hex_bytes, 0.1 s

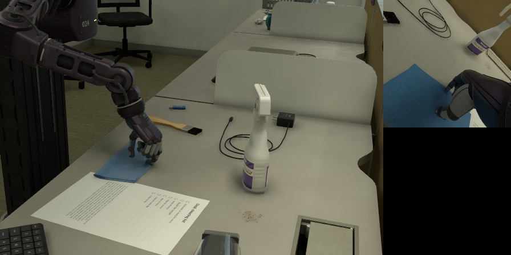R -100 522 1083, -25 97 6, 93 25 -25, 23, tips 13 15 104, 13 64 105, 5 37 62, -8 34 55, -18 32 50. Camera 541, 1 38 93, 100 -4 0

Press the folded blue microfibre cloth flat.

7F88607977E48047FFB76800800800800800800800800800800800800800800800
